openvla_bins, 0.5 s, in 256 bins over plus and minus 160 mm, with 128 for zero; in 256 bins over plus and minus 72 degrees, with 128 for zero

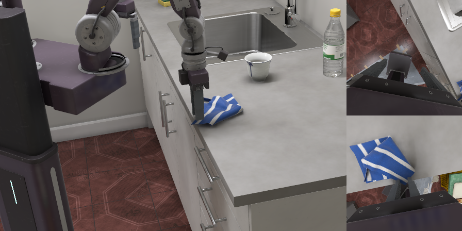R 71 -7 1652, 8 89 45, 21 43 -88, 24. L -173 -247 1951, 8 89 46, 83 19 -52, 110. Camera 787, -9 -89 -46

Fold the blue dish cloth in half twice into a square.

129 137 132 128 128 127 56 128 128 128 128 128 128 255
